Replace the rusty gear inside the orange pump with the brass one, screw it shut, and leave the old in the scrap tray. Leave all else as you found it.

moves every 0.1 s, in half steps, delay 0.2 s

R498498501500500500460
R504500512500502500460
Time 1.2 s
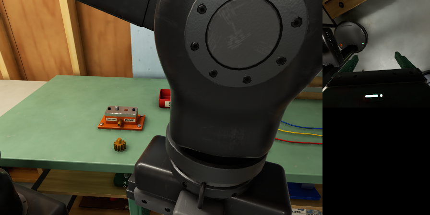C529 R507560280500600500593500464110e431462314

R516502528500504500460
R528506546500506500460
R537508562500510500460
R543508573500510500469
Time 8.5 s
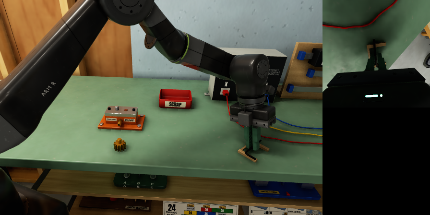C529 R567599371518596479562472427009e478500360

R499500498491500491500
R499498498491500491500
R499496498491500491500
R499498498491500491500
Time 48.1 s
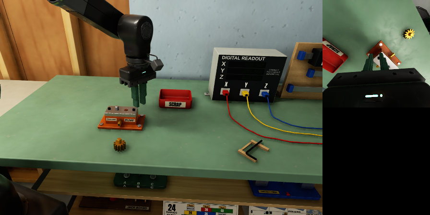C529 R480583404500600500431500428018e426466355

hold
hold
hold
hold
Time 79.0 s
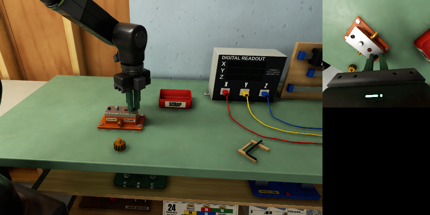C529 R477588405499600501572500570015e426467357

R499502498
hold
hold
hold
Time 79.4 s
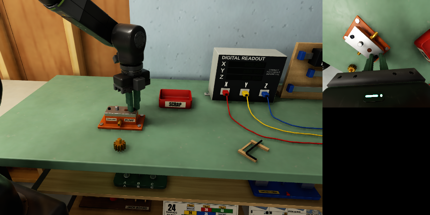C529 R477588405500600500572500570015e426468357

R500498500502500499497
hold
R499498498500500500500
hold
R497500500500500500497
hold
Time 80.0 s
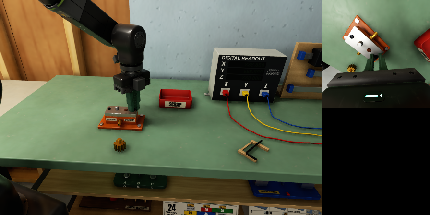C529 R477588405501600500572500570012e426467357

R499498498500500500497
hold
hold
hold
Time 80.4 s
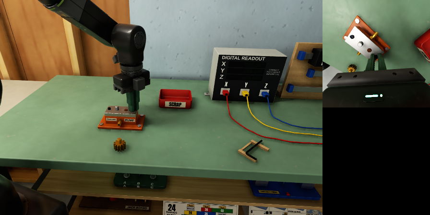C529 R477588405500600500572500570008e426467357

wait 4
R499498498500490500500
R499498498500474500500
R500498500500464500500
R500498500500460500500
R499498498502460499500
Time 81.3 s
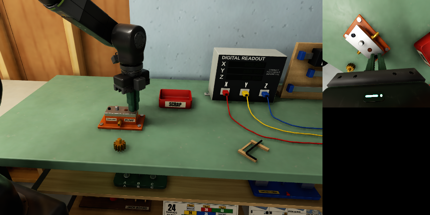C529 R477588405500600500565500576008e426467357

R499498498502460499500
R499498498500458500500
R499498498499458498500
R499498498499460498500
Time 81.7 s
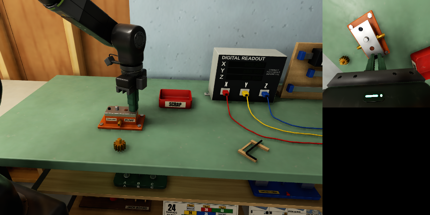C529 R477588405500600501539499592008e426467357

R499498498500460500500
R499498498500460500500
R499498498500460500500
R499498498500460500500
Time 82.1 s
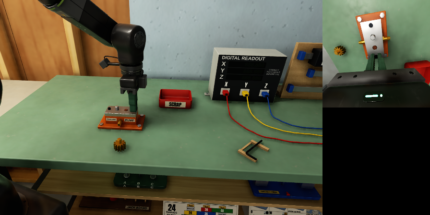C529 R477588405501600500508500600008e426467357

R499498498502462499500
R499498498502478499500
R499498498500494500500
hold
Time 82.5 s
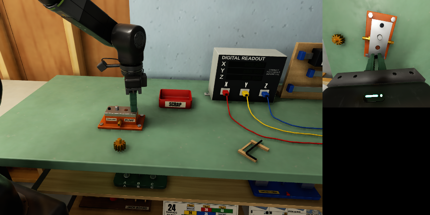C529 R477588405501600501478500598008e426467357

R499498498500500500500
R499498498500500500507
hold
hold
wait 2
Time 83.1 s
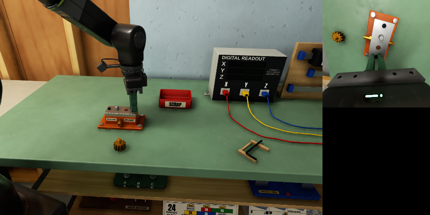C529 R477588405501600500475500597008e426467357

hold
R499500498500526500500
R499500498500574500500
R499500498500608500500
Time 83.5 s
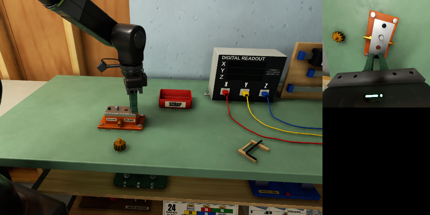C529 R477588405501600500478500598015e426467357

R499498498500618500500
R497498500500618500500
R499498498500618500500
R499500498500618500500
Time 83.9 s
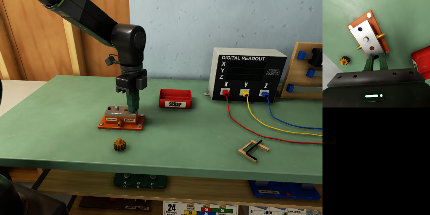C529 R477588405501600500554500584015e426467357

R499500498500618500500
R499498498501618502500
R500498500501618502500
R500498500500618500500
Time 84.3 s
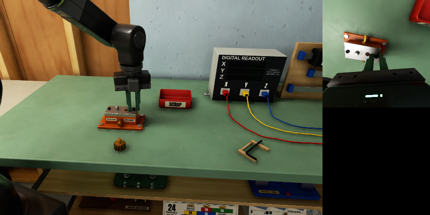C529 R476588405500600499599500510015e426468357

R499500498500618500500
R498500497500618500500
R496498498500618500500
R497498500500592500500
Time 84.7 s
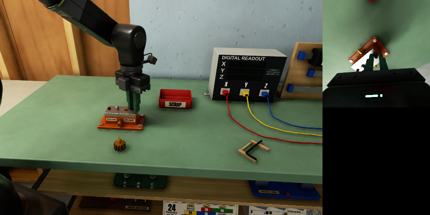C529 R476588405500600500570500429015e426468357

R500498500500544500500
hold
R499500498
hold
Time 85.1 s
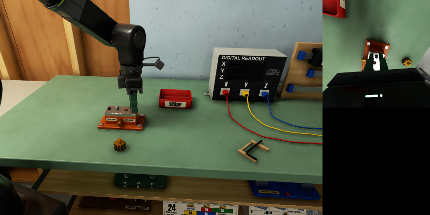C529 R476588405500600500524500403015e426468357

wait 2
R499498498502500499497
hold
R499498498500500500500
hold
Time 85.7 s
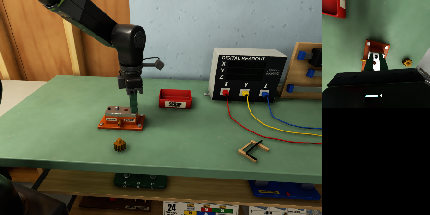C529 R476588405500600500525500403015e426467357

R499500498500500500497
hold
R499498498500500500497
hold
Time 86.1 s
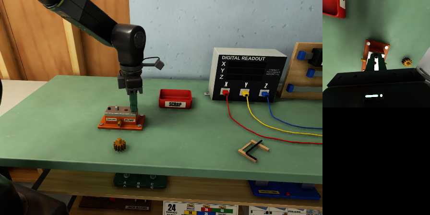C529 R476588405500600500525500403009e426467357

hold
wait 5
R499498498500474500500
R499498498500426500500
R499498498500394500500
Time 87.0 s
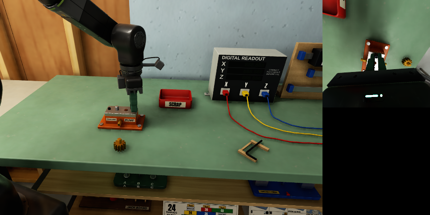C529 R476588405500600500525500403008e426467357

R499498498500386500500
R499498498500384500500
R499498498499384498500
R499498498500384497500
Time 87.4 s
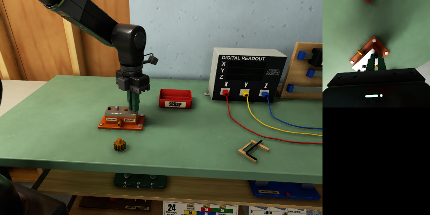C529 R476588405499600500581500441008e426468357

R499498498502384499500
R499498498500384500500
R499498498499382498500
R499498498499382498500
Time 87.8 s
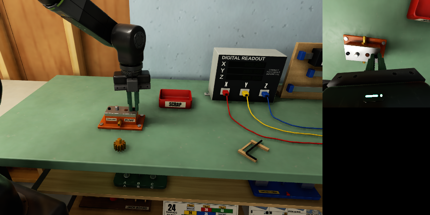C529 R477588405500600500597500525008e426467357

R499498498500384500500
R499498498500384500500
R499498498500384500500
R499498498502384499500
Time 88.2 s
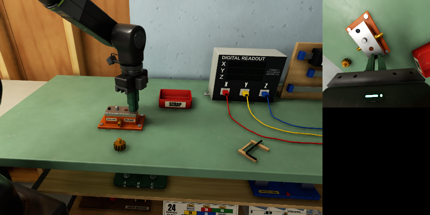C529 R477588405500600500542500591008e426467357

R499498498502410499500
R499498498499456498500
hold
hold
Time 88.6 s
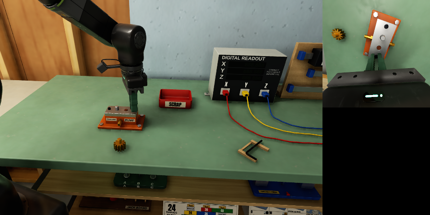C529 R477588405500600501463499593008e426467357

R499496498500500500500
hold
R499494498
hold
hold
R499498498500500500507
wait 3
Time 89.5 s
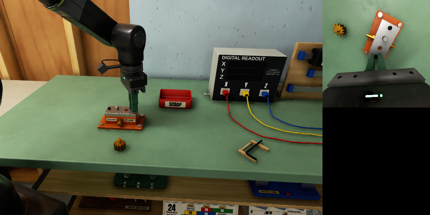C529 R477588405501600500458500591008e426467357

hold
hold
hold
R499500498500522500500
R499500498500570500500
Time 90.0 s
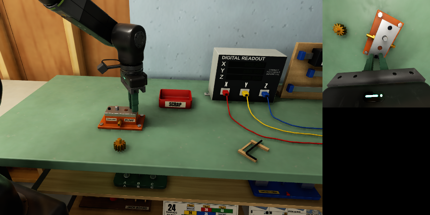C529 R477588405501600500458500591015e426467357

R499498498500606500500
R496498498500616500500
R497498500500618500500
R499500498500618500500
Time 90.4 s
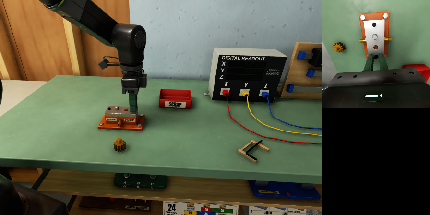C529 R477588405500600500514500599015e426468357

R499500498500618500500
R499500498500618500500
R499498498501618502500
R499498498501618502500
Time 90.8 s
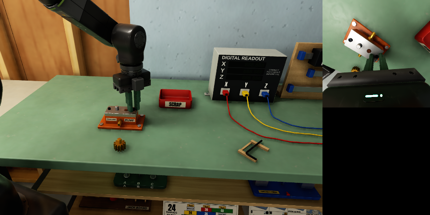C529 R476588405500600500586500551015e426468357

R500498500500618500500
R500500500500618500500
R499500498500618500500
R499498498500618500500
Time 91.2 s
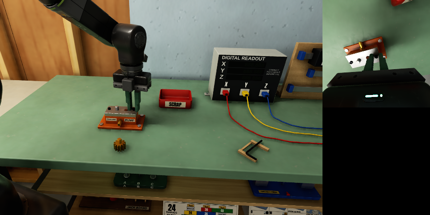C529 R476588405499600500593501464015e426467357

R499498498500596500500
R499498498500548500500
hold
R500498500500502500500
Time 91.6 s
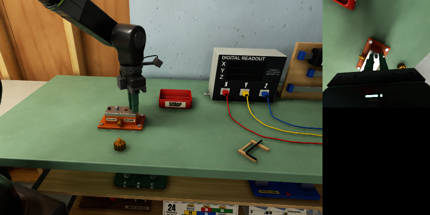C529 R476588405500600500543500410015e426467357

hold
R499500498
hold
hold
R497498500502500499497
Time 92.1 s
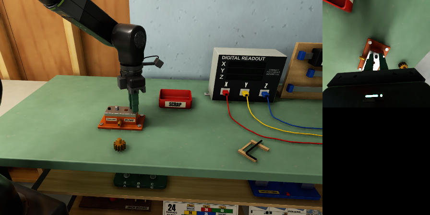C529 R476588405500600500541500409015e426467357

hold
hold
hold
hold
R499500498500500500497
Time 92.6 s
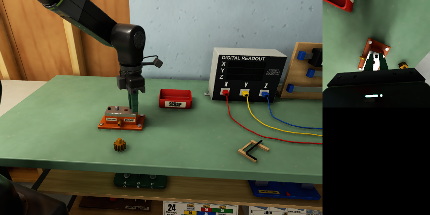C529 R476588405500600501541501409015e426467357

hold
R499500498500500500497
hold
hold
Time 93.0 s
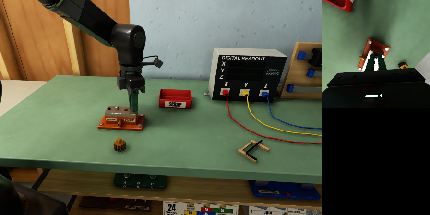C529 R476588405500600501541501409009e426467357

hold
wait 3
R499498498500478500500
R499498498500434500500
R499498498500402500500
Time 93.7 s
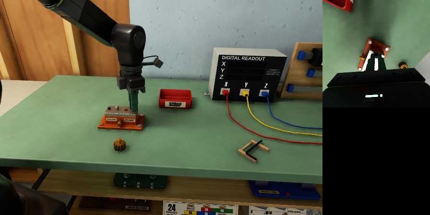C529 R476588405500600501541501409008e426467357

R499498498500392500500
R499498498500390500500
R499498498499390498500
R499498498499390498500
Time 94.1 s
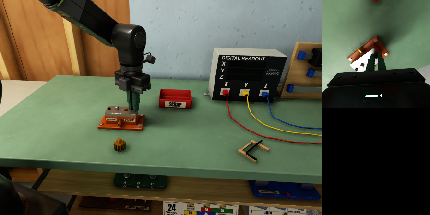C529 R476588405499600501587501451008e426467357

R500498500500390500500
R500498500500390500500
R499498498502390499500
R499498498502390499500
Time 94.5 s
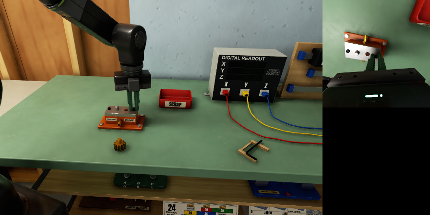C529 R477588405499600500595501532008e426468357

R499498498500390500500
R499498498499388498500
R499498498500388497500
R499498498502390499500
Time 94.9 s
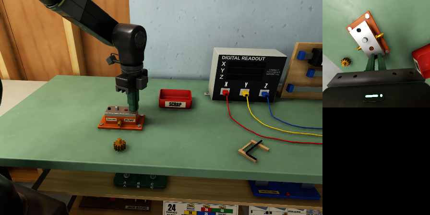C529 R477588405500600500539500592008e426468357

R499498498500412500500
R499498498500456500500
R499498498500488500500
hold
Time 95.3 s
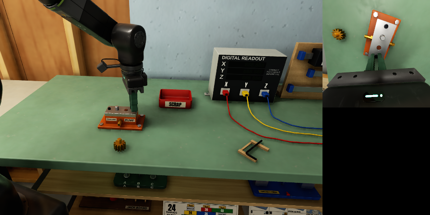C529 R477588405501600500463500593008e426467357

hold
R499496498
R499494498
hold
hold
R499498498500500500507
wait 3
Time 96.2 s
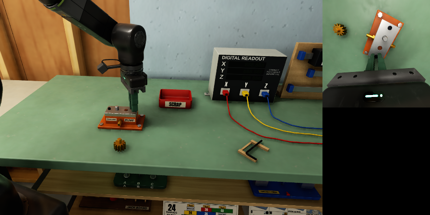C529 R477588405500600500458500591008e426468357

hold
hold
R499500498500526500500
R498500497500574500500
R497498500500608500500
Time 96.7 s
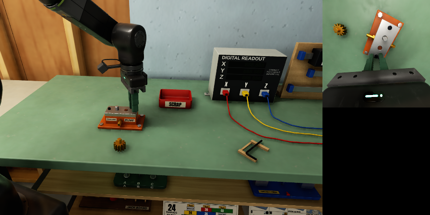C529 R477588405500600500459500591015e426467357

R497498500500618500500
R499500498500618500500
R499500498500618500500
R499498498500618500500
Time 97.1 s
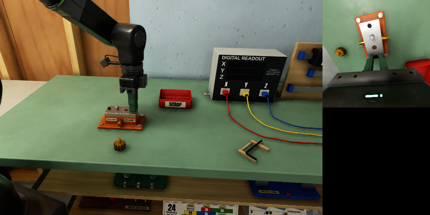C529 R477588405500600500527500596015e426467357

R499498498500618500500
R499500498500618500500
R499500498501618502500
R500498500503618500500
